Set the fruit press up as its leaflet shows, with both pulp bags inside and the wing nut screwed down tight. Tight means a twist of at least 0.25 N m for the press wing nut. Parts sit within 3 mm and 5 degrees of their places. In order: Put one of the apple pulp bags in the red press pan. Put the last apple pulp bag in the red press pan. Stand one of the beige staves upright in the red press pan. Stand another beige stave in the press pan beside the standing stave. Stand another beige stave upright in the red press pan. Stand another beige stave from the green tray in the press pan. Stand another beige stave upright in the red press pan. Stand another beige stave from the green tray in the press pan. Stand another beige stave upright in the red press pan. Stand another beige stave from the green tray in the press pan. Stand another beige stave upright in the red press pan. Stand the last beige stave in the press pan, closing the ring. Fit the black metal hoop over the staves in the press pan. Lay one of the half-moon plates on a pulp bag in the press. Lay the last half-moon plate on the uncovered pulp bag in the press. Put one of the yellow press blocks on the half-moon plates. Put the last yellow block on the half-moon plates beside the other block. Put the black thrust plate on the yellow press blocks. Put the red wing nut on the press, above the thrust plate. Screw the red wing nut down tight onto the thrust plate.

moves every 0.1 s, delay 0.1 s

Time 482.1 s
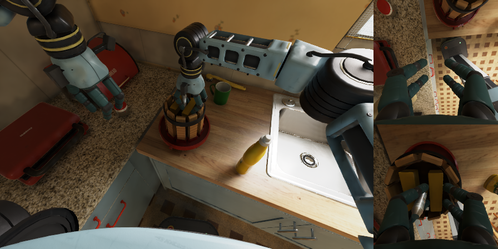C553 R503596345500600500589500454026t519479630i519522631m481522631r481479631e563539297 L451564312500600500589500454031t519524631i519477630m481477631r481523631e386530278 E507553

R500470498t500499500i500501500r500498500
R501478498t500498500i500502500r500498500
R501487498t500498501
hold
hold
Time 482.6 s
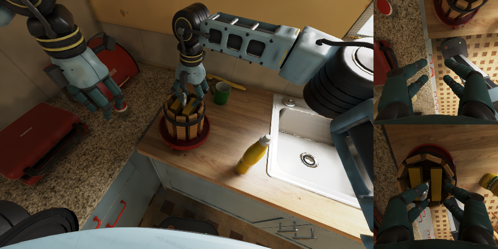C553 R503588345500600500589500455030t519477631i519523631m481523631r481477631e563535297 L451564312500600500589500454031t519524631i519477630m481477631r481523631e386530279 E507553

hold
R501506499
R502513499501500500500
R502519499
R502522499
R502521499
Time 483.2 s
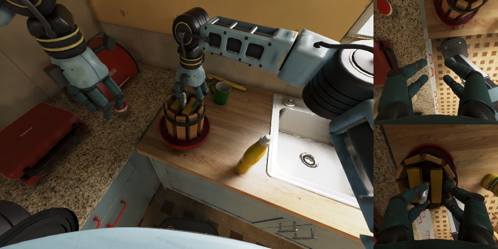C553 R503591345500600500589500455031t519477631i519524631m481523631r481477631e563536297 L451564312500600500589500454031t519524631i519477630m481477631r481523631e386530279 E507553

R501518498t500506500i500494500m500495500r500505500
R502513498i500490500
Rt500506500i500495500m500495500r500505500
R501503499t500501500i500501500m500498500r500502500
Rt500510496i500486495m500486495r500514495
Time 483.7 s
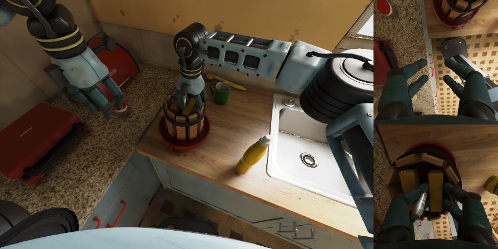C553 R503597345500600500589500455023t519481632i519520631m481520631r481480631e564539297 L451564312500600500589500454031t519524631i519477630m481477631r481523631e386530278 E507553

Rt500519491i500472486m500473487r500527487
Rt500526487i500462478m500463479r500536479
R500500499t500524488
R499500500
Rr500534481
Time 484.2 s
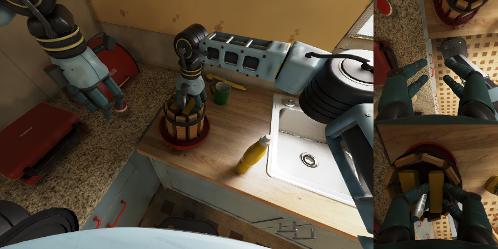C553 R503598345500600500589500455019t519483630i519519631m481518631r481483630e563539298 L451564312500600500589500454031t519524631i519477630m481477631r481523631e386530279 E507553

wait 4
R501499499t500512495i500480492m500481492r500518492
Rt500501500i500501500m500501500r500501500
Rt500498500i500502500m500502500r500498500
R501498498t500497500i500503500m500503500r500497500
R502492498
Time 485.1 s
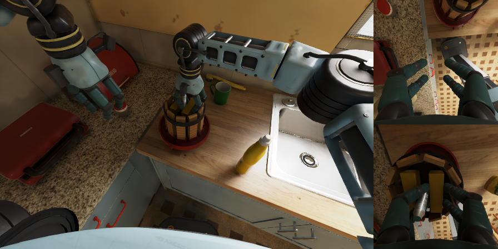C553 R502598346500600500589500455023t519482631i519521631m481521631r481481631e563539298 L451564312500600500589500454031t519524631i519477630m481477631r481523631e386530279 E507553

R502481498
R502465498t500499500r500499500e497482497
R503451497t500498500r500499500
R511444491m500501500r500498500
R522446483
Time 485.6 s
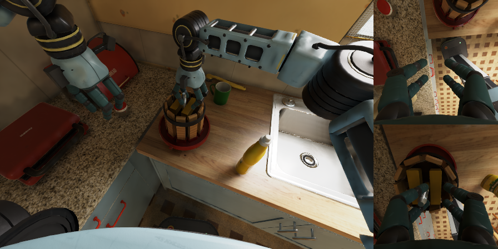C553 R503589345500600501589500455027t519479630i519522631m481522631r481479631e563535297 L451564312500600500589500454031t519524631i519477630m481477631r481523631e386530278 E507553

R541457470i500501500
R557469458
R570477450
R574481446
R575483445
